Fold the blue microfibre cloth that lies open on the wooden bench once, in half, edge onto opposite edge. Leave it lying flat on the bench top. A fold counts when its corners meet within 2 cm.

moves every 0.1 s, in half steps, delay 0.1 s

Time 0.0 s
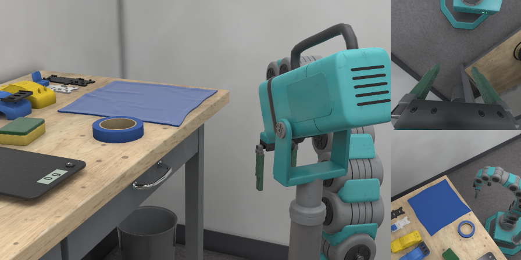C519 R552651578501600501408501461080e569578521

hold
R502496499
R502484499e500484500
R500468500e500468500
R500456500e500458500
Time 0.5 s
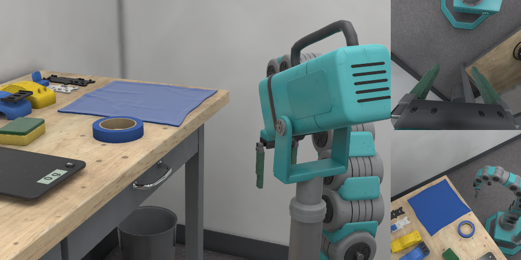C519 R552648578501600500408501461080e569577520

R502448499e500456500
R502450499e500456500
R500458500e500458500
R500460500e500458500
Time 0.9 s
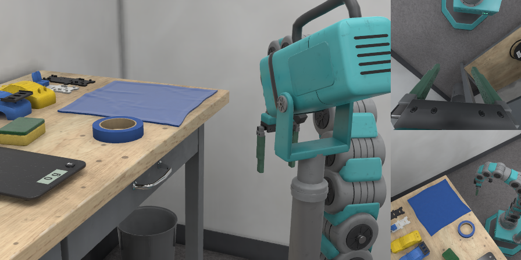C519 R552637578501600500408501461080e569567520

R502458499e500458500
R503458501e500458500
R501458502e500458500
R500462500e500458500
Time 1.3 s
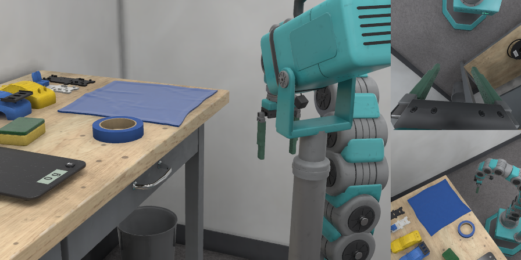C519 R552628578501600500408501461080e569558521

R502472499e502462499
R502486499
R502494499
hold
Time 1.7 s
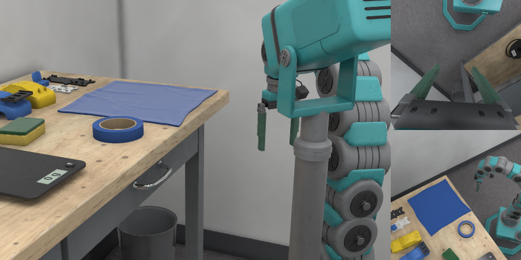C519 R552624578501600500408501461080e569551521

hold
hold
R500478500505512502500
R501458502511524507496
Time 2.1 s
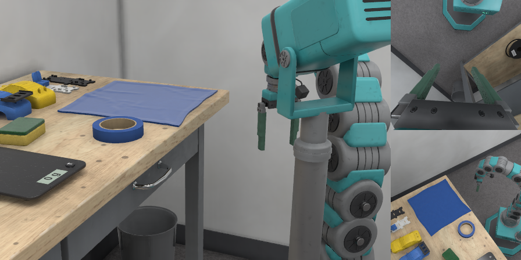C519 R552623578500600501408501462080e569551521

R501452502512528508500
R499454503510530509494
R496454506510530509504
R496454506511528511500
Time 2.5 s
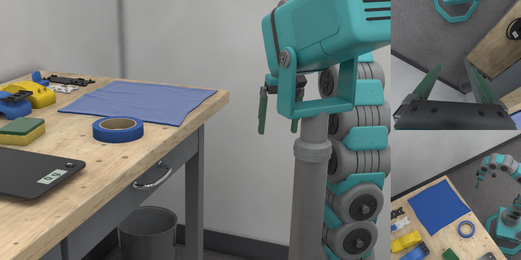C519 R551612579496599509402497483074e570548515

R496454506511528513500
R496456506509528514496
R494458507508528514500
R492460507506526517500
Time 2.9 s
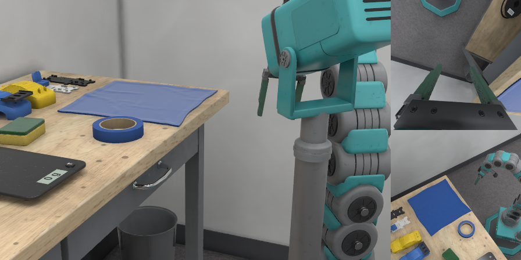C519 R550602580489598518401489504070e570546510

R494460507506526517500
R494460507506528517497
R491460505504526518507
R491462505503526520500
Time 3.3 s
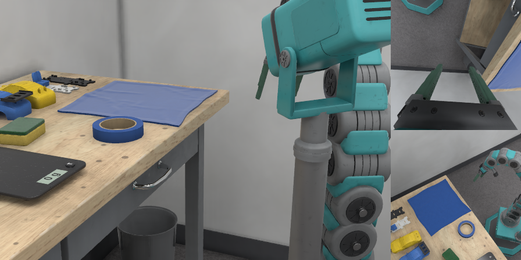C519 R548593582482595526406476523067e572545508

R489466506501526521500
R491466505501526521496
R490466508501524521500
R490466508500524522494
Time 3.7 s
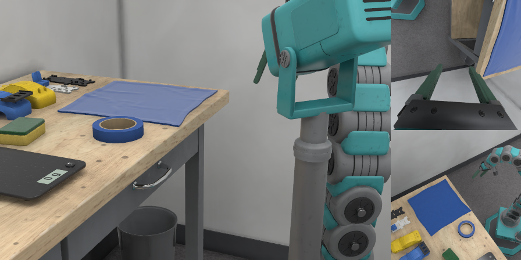C519 R546586583473591531417462541067e574544506

R490468508498524524504
R488470509497524525490
R485470510497524525500
R478468515495522526500
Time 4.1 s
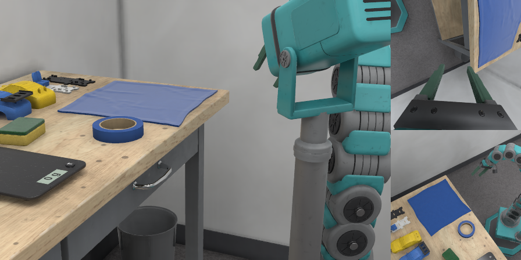C519 R543579585464586535434450555057e577544506

R473468514495522526500
R472468517492522524500
R471468520490520525500
R468472523491520527496
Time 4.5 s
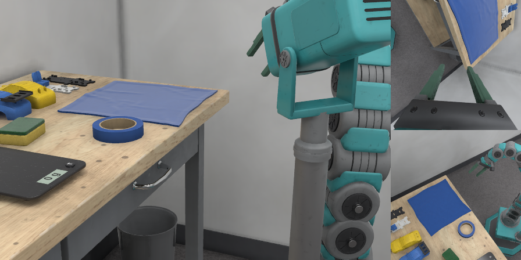C519 R537571588455581538454443568057e578544508

R464474524491520527500
R462476523489518528494
R460480524487518528500
R460480524487518528500
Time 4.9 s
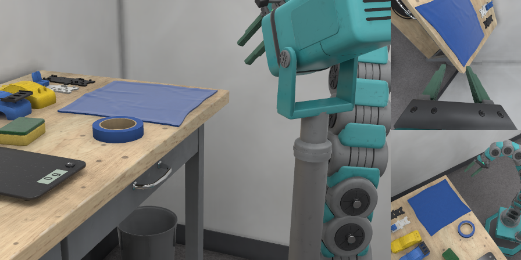C519 R529566593445574539477442578051e578544514

R462484523485516527500
R462488523485516527497
R460492524483516528507
R460494524483516528500
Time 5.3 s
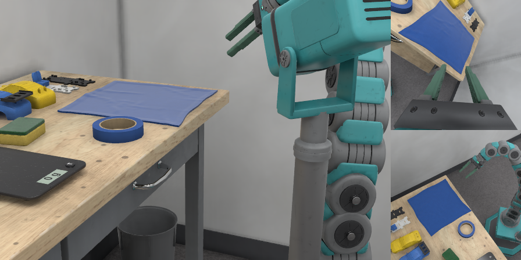C519 R520563598435566538499450586048e577545519

R459494526481514529500
R457492523480512527496
R456494525477512524500
R454494526475514520494
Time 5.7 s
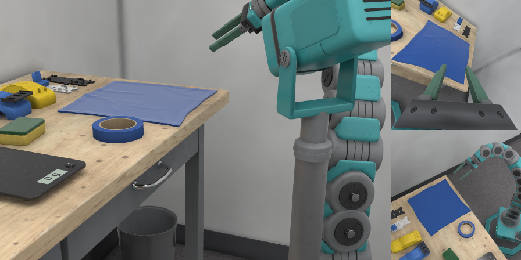C519 R510562604427558535517466592047e576547525

R452496527474512516500
R452498527471512515500
R452500531471512513500
R455496528475510512500
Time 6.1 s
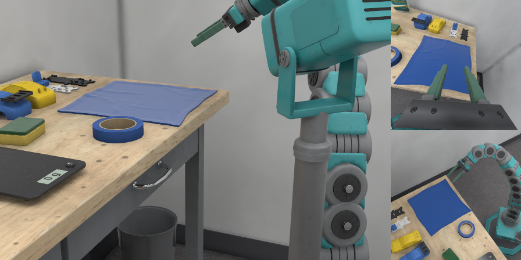C519 R499561610423557530529489595042e571549536

R472500517484506508500
R493498503495502504503
hold
hold
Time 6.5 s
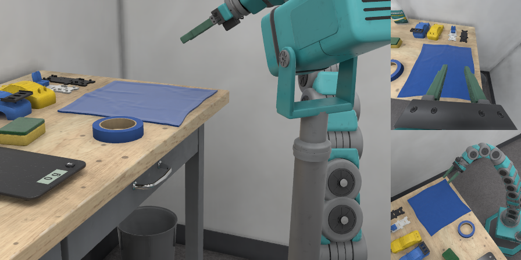C519 R494561613422557527533500595042e567551544

hold
R502498499501500502495
hold
R503496497500500500500
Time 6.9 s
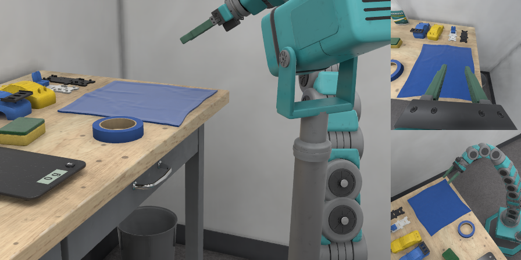C519 R494561613422556527533500595045e567551544

R503496497500500500505
hold
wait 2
R504496499
hold
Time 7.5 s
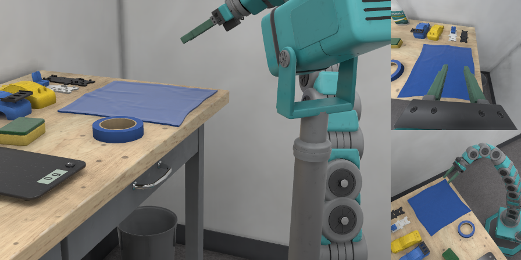C519 R494561613422556527533500595040e568551543

R504496499
hold
hold
hold
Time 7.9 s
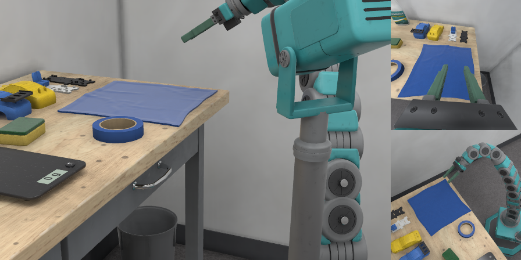C519 R494561613422556527533500595040e568551544

R498504507
R493510520499500498500
R487514528
R487518533499500498500
R485520534499500498500
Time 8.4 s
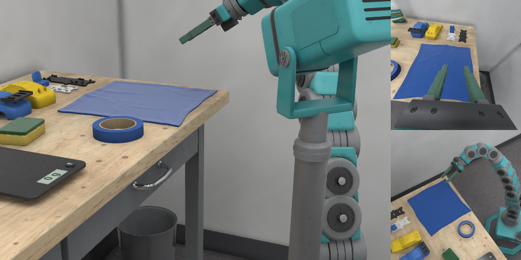C519 R493563617422557527533500595040e566552548

R485520534
R483524534499500498500
R481528535
R479532536499502498500
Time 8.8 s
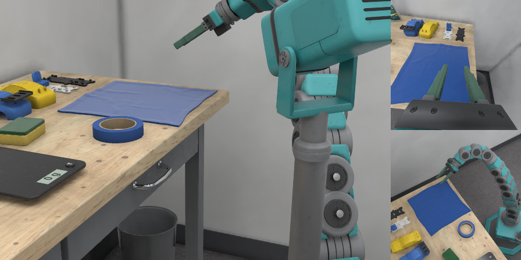C519 R489568625423559526532500595040e562556557

R482530532501502497500
R482534532501500497500
R482536530499500498500
R483536528499500496500
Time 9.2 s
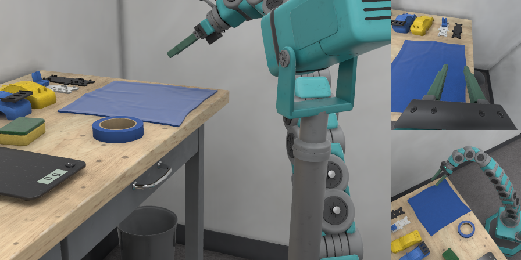C519 R484576632425561526533500595040e558561564

R483534523500500496500
R484534521500500496500
R485534516498500494500
R485534516497502493500
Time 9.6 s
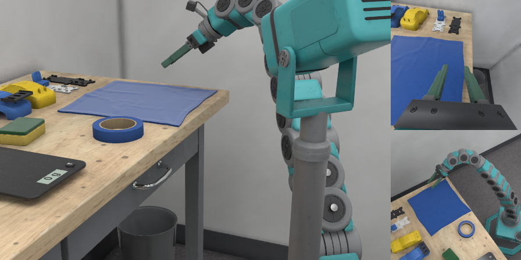C519 R480584638427564525532500595040e554565570

R486536514498502494500
R488530509499500496500
R491522504499500496500
R496512501
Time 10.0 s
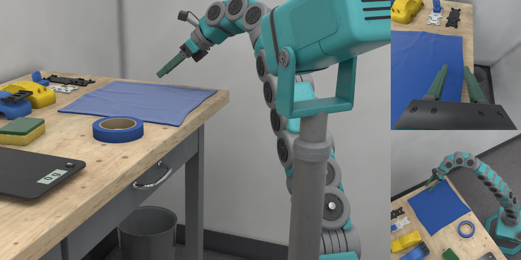C519 R476592641430567524533500594040e550568573

R500502500
hold
hold
R500504496500500500506
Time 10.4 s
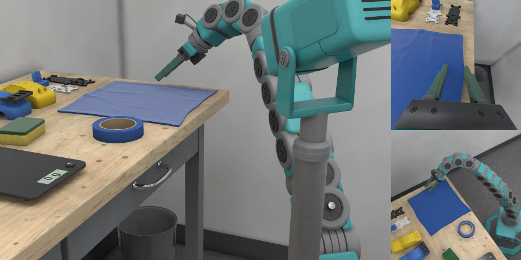C519 R476594642431568524533500594040e549569574

R500512494500500500510
R499514492
R500512494
R501512497
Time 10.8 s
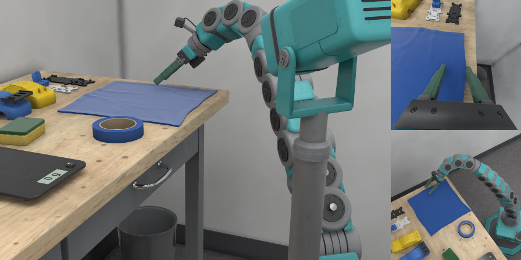C519 R475596641431568524533500594050e549568571

R502512499
R502508499
R502504499
R502502499
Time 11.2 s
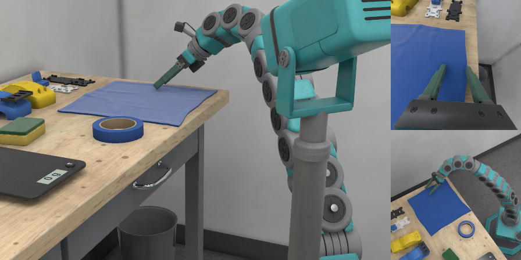C519 R475599641431568524533500594050e549568570

R501502497
R501502497
hold
hold
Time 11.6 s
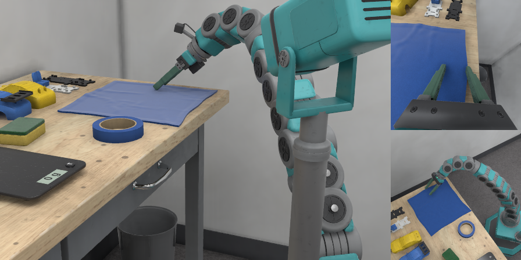C519 R475600641431568524533500594050e549567570

hold
hold
R502502499
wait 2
R501502497
R501504497
R502504499
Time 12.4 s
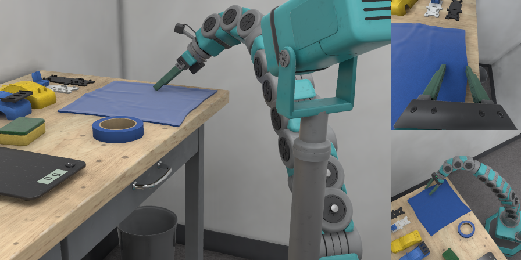C519 R475600641431568524533500594050e549567569

R502506499
hold
hold
R501504497499500498490
R500504494
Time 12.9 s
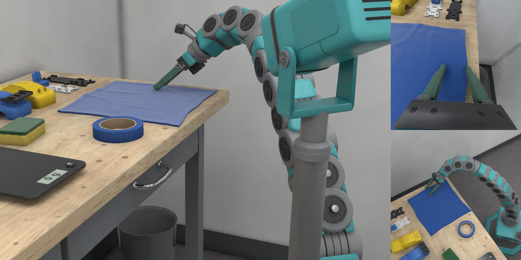C519 R475600641430568524533500594050e549567569

R499504492
R499504492499498498490
R498504494499500498490
R498504494499500498500
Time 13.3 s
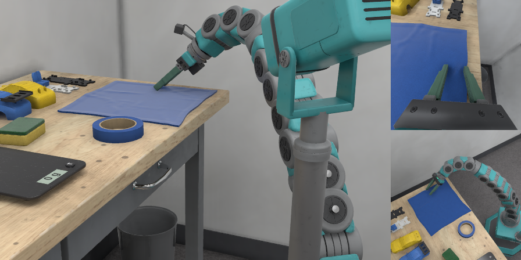C519 R475600639431568524533500594035e549567568

R498504494499500498497
R498504494499500498490
R497504493
R500504494500500500497
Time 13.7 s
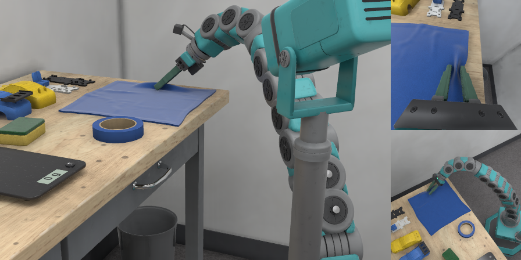C519 R474600638431568524533500594021e548566567

R500504494
R498504494499498498494
R498504494
R499504496499500498497
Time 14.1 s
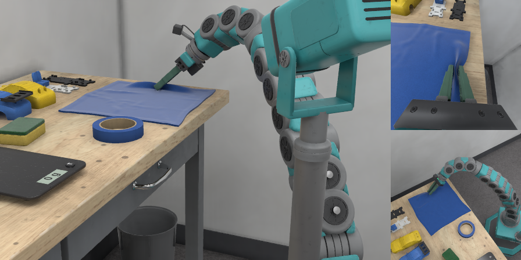C519 R474600637431568524532500595013e548566566

R498504494
R498504494500500500496
R498504494
R500504494
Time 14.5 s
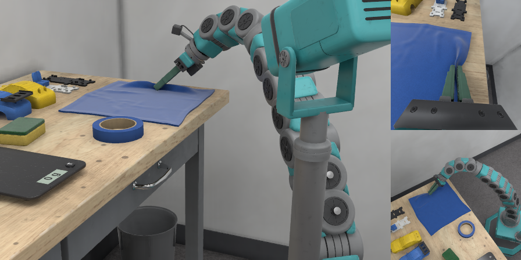C519 R473600636431568524533499595005e548565565

hold
hold
R500504500497500499490
hold
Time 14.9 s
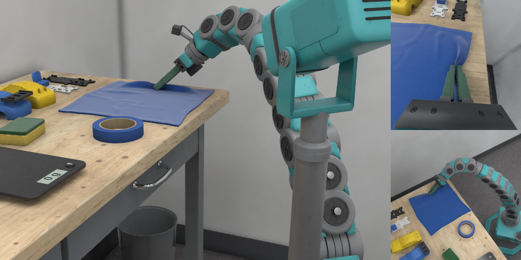C519 R473600635431568524533500595005e548565564

R500504500500500500500
hold
hold
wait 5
R499496498502500499500
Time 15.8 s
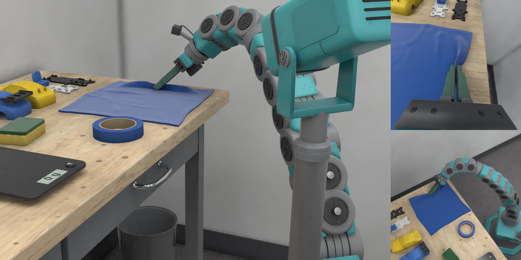C519 R473600635431568524533500595005e548565564

R500488496506500498500
R500482496509500496500
R500480496511500496500
R500482494513500495500
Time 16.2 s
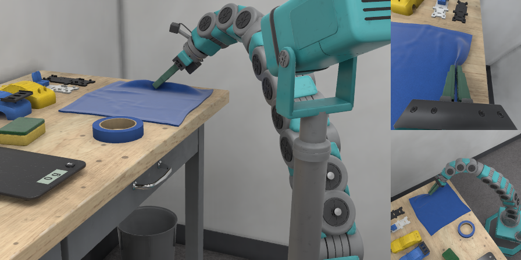C519 R473598634432568527532495594004e547564562

R499484492515500494500
R500486489519502493500
R499488487521502494500
R498488488521500494500
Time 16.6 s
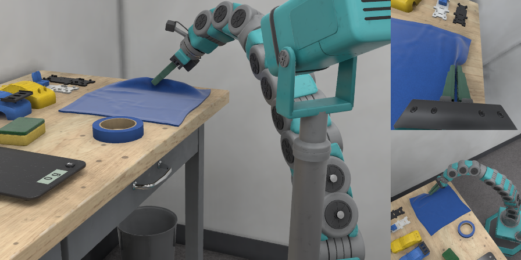C519 R472595633435567536532482593004e545561555

R499490487521500492500e490488457
R499488487522500492500
R496492484524500491500
R496492484524502491500
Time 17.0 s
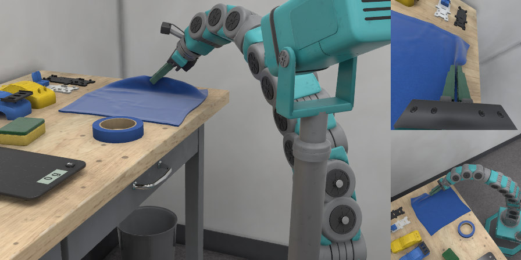C519 R471593630439564546530465589004e543558545

R497490482522502492500
R497492482522500492500
R497496480522500492500
R495492476521502492500
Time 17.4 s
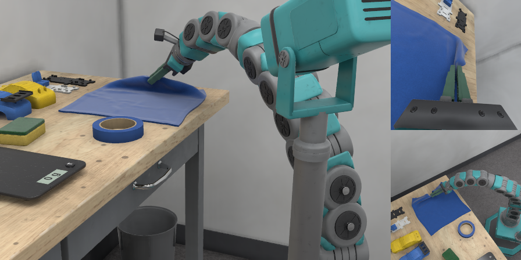C519 R470592627442559557528449581004e539557534

R495496474517500494500
R495494476515500494500
R496496474515500494500
R493498471515500494500
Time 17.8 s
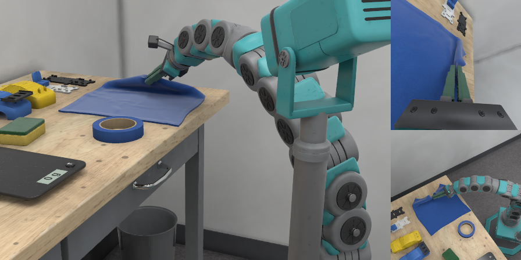C519 R468591621445554564525438574004e537557523

R491498471513502495500
R492498473513502495500
R495498474513500495500
R494498472511500496500
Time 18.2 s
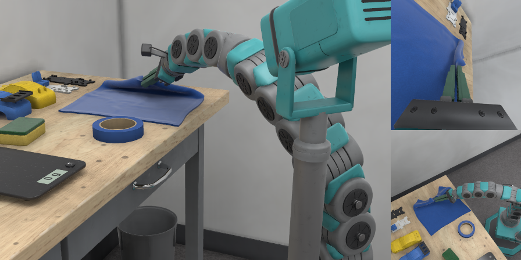C519 R466591615447549570523429567004e534559514

R495498474509500496500
R494498479509500496500
R496500482507500497500
R498500488
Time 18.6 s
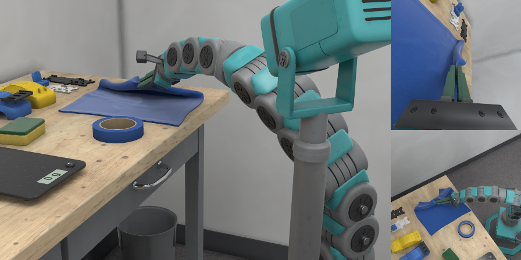C519 R464591610448545573521424562004e532560506

R502500495502500499500
hold
hold
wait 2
Re508494505
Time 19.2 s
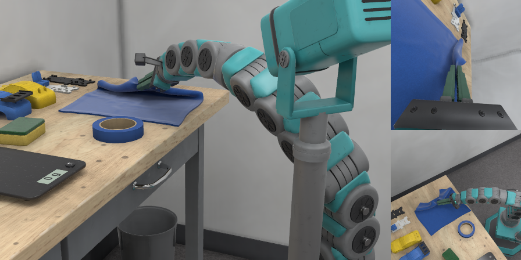C519 R464591609449544573520423561004e532561504

Re515490511
Re515492511
Re515492511
Re515492511
